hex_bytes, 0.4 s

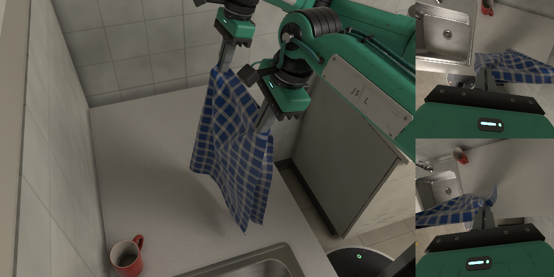R 40 485 662, -21 96 -19, -33 11 94, 4. L 111 474 455, -21 98 2, -30 -9 95, 4. Camera 973, 1 75 66, 100 -1 0

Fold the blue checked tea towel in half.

54E7CA74C89251B838FEC54D7E07707AB4747F5F0E
